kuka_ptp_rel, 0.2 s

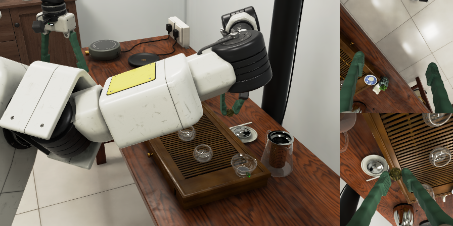R joints -20 123 52 86 -66 22 85, 656 -495 170, 22 18 -96, -58 82 2, 23. L joints 168 -2 -89 96 -84 42 -169, 431 -45 337, 0 0 -100, 0 100 0, 124. Torso joints 294. Camera -417 -768 830, 78 35 -52, 40 -91 -1

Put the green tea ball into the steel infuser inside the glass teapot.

R: PTP_REL {A1 0.49, A2 -0.99, A3 -1.81, A4 -6.00, A5 -2.78, A6 1.39, A7 -6.39}
R: GRIP(16.8)
